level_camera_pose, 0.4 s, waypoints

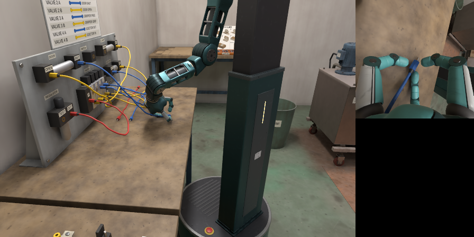R -54 479 1085, 44 75 49, 90 -33 -30, 30, tips 0 -24 136, 20 12 136, -20 12 136. Base. Camera 1290, -1 42 91, 100 2 0
R487620521544575549590467470030t500500500i500500500m500500500 B500500500

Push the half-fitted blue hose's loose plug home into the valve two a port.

R486620520542575552591467475034t500499501i500500499m497502501
